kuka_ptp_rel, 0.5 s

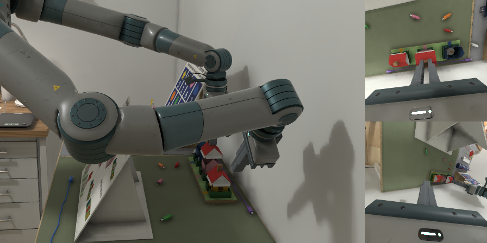R joints 52 38 -32 63 -90 98 -171, 691 -318 1021, -5 65 -76, -5 75 65, 0. L joints 76 15 -89 63 -102 81 -131, 728 86 940, 1 0 -100, 1 100 0, 13. Torso joints 849. Base. Camera 393 -1230 1412, 17 94 -29, 99 -16 5

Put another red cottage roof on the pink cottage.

L: PTP_REL {A1 -0.44, A2 -0.25, A3 -0.15, A4 -0.61, A5 -0.22, A6 -0.50, A7 -0.28}
L: GRIP(8.6)
